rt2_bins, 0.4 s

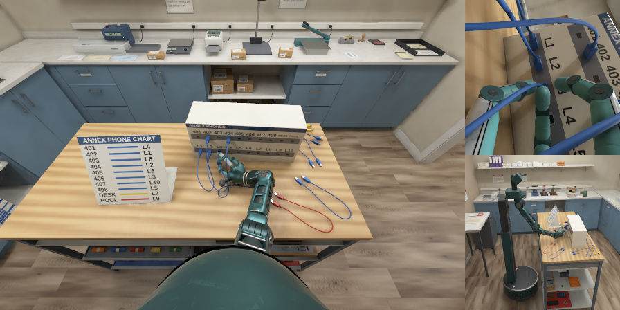R 647 52 62, 77 64 7, 39 -55 74, 21, tips 0 -18 152, 24 14 151, 9 -5 134. Base. Head 0 50. Camera 107 0 720, 64 0 -77, 0 -100 0

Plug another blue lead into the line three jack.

0 126 125 128 128 128 128 220 128 128 128 128 128 128 128 128 128 128 128 128 128 128
